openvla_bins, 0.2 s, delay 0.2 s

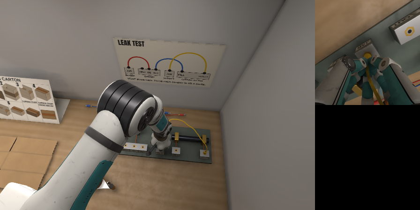R 18 224 994, 0 52 86, 5 -85 52, 0, tips 0 -10 147, 10 -3 148, 5 6 149, -4 5 150, -7 -2 147. Base. Camera 1069, 0 -53 -85

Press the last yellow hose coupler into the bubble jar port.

128 130 130 128 128 128 81 128 128 128 128 128 128 128 128 128 128 128 128 128 128 128 128 128 128
